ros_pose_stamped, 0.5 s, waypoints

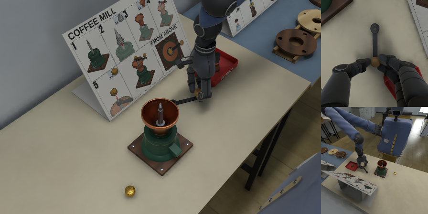R 550 -196 36, 0 0 -100, 85 -53 0, 17, tips 0 -21 177, 15 19 179, -15 18 178. Camera 103 434 873, 45 -45 -77, -71 -70 0
pose: {position: {x: 0.5498, y: -0.1957, z: 0.0362}, orientation: {x: -0.874, y: -0.486, z: -0.002, w: 0.002}}
gripper: {position: 0.0166}
thumb: {thumb_x: 0.0000, thumb_y: -0.0206, thumb_z: 0.1770}
index: {index_x: 0.0152, index_y: 0.0191, index_z: 0.1785}
middle: {middle_x: -0.0152, middle_y: 0.0179, middle_z: 0.1784}

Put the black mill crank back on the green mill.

pose: {position: {x: 0.5497, y: -0.1957, z: 0.0359}, orientation: {x: -0.874, y: -0.485, z: -0.001, w: 0.002}}
gripper: {position: 0.0000}
thumb: {thumb_x: 0.0000, thumb_y: -0.0064, thumb_z: 0.1710}
index: {index_x: 0.0152, index_y: 0.0071, index_z: 0.1741}
middle: {middle_x: -0.0152, middle_y: 0.0071, middle_z: 0.1739}
